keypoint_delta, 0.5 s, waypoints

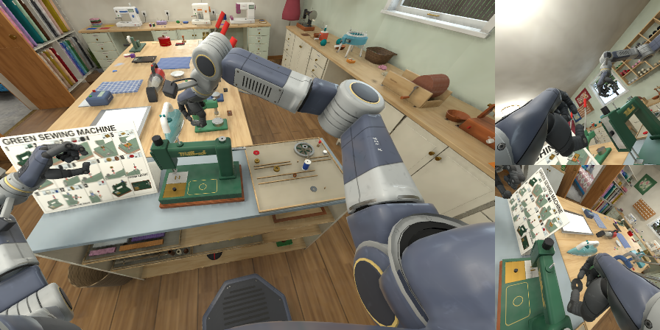R -168 325 447, 0 100 0, -78 0 62, 13, tips 18 27 107, 18 65 108, 6 45 62, -10 42 56, -22 42 51. L -451 351 322, 68 41 61, -29 91 -29, 12, tips 17 -28 106, 17 -66 108, 6 -43 74, -10 -40 66, -21 -39 59. Base. Head -11 50. Camera 624, 0 77 64, 100 0 0

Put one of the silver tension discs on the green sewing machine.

R440523471490500507510500492t500503498i501495498m500499501r500500500l500500500 L500501500t500500500i500500500m500499499r500500500l500500499 B500500500
